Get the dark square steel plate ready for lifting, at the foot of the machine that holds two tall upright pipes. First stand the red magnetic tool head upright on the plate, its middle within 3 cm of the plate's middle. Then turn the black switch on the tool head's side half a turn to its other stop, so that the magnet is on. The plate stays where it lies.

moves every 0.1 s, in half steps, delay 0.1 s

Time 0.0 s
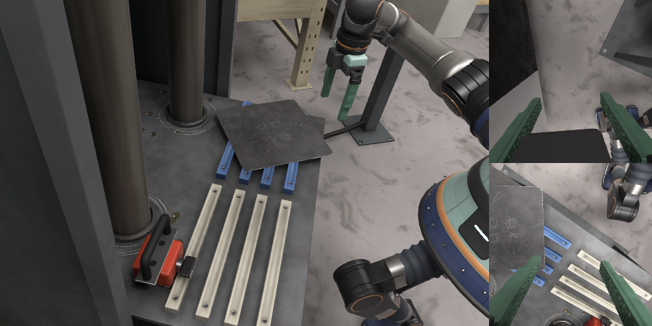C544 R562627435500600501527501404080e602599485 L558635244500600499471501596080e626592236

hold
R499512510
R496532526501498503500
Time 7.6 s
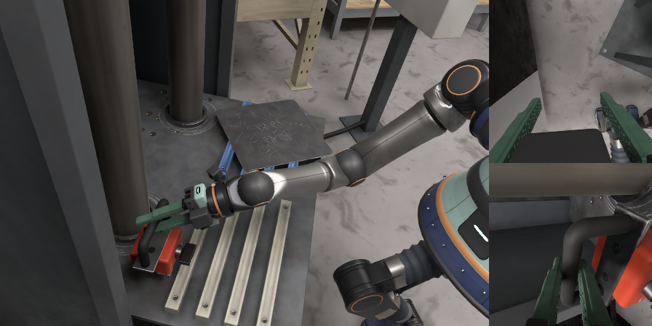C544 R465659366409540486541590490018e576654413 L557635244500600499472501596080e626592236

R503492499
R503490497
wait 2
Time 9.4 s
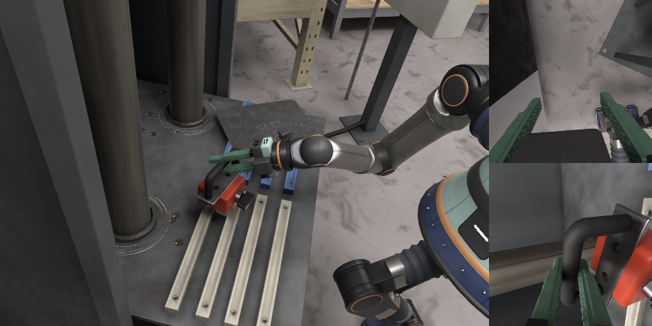C544 R499656415410540519535590476018e609665438 L557635244500600499472501596080e626592236

R558498605501528503500
R559498608502526501500
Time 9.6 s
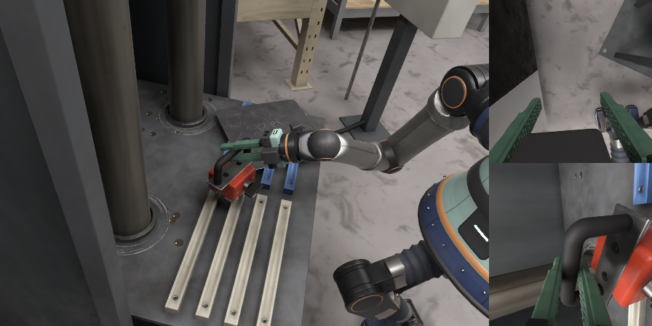C544 R505656426413540529532591473018e615665441 L557635244500600499472501596080e626592236

R559498608502524501500
R555496607500520500500
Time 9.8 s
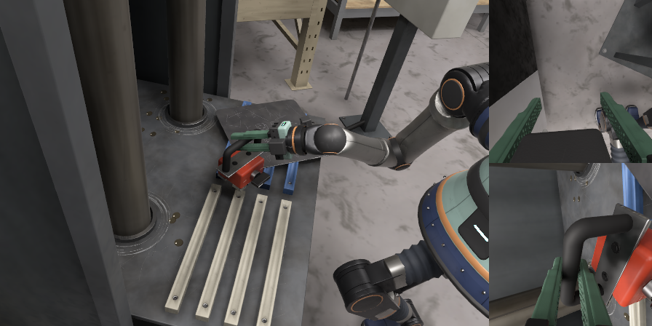C544 R511657438416539536530591470018e622664444 L557635244500600499472501596080e626592236

R552496604500516500500
R554494606502512501500
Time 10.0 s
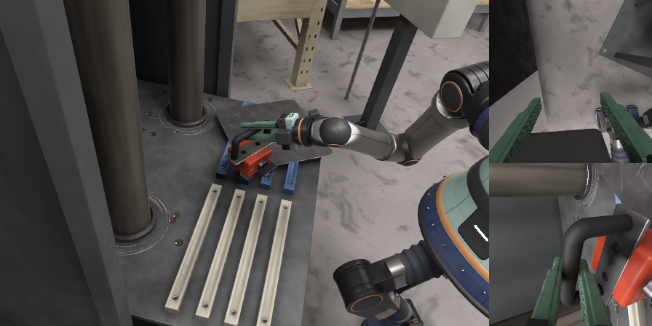C544 R515657446418540540528591468018e625663446 L557635244500600499471501596080e626592236

R550496603502508501500
R548498604
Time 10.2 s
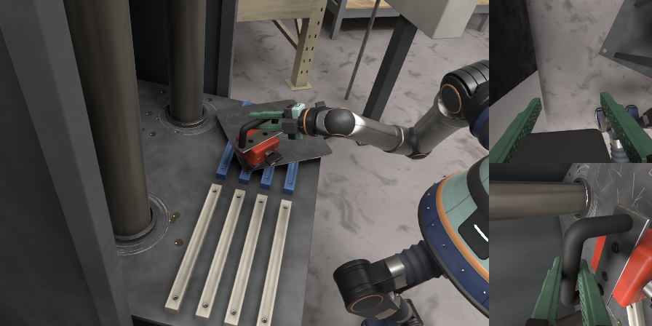C544 R521657457419539544526591467018e633660451 L557635244500600499472501596080e626592236

R545498601502500501500
R542500596502498501500
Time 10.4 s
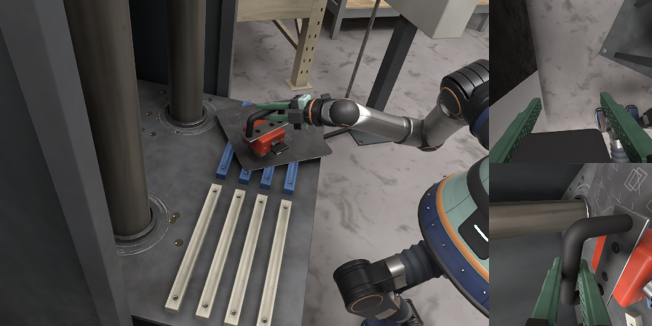C544 R527658471420539545526591467018e645653457 L557635244500600499471501596080e626592236

R538502588
R529508571502504501500
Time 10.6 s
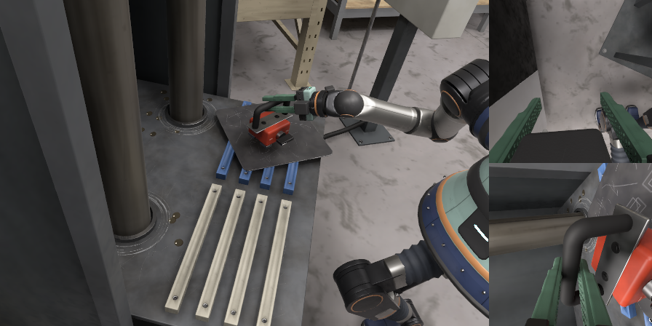C544 R531659481419539544526591468018e651648459 L557635244500600499471501596080e626592236

R521512551502508501500
R513516530502506501500
